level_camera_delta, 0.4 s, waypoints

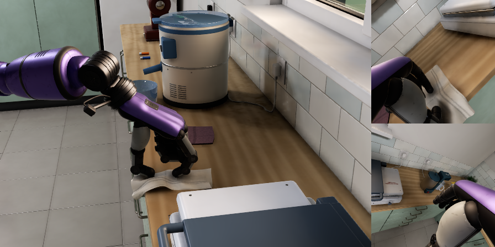R -273 229 411, 0 100 0, 81 0 -59, 168, tips 26 -19 216, 37 182 218, 7 183 219, -22 184 213, -49 181 180. L -79 672 1174, 1 100 0, -100 1 5, 25, tips 28 -46 196, 29 -118 197, 11 -76 130, -17 -71 116, -37 -68 105. Camera 1556, -1 40 92, 100 3 0

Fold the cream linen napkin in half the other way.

R500500501 L498497503500500501501t501499500i499498502m500500500r500500500l500500500
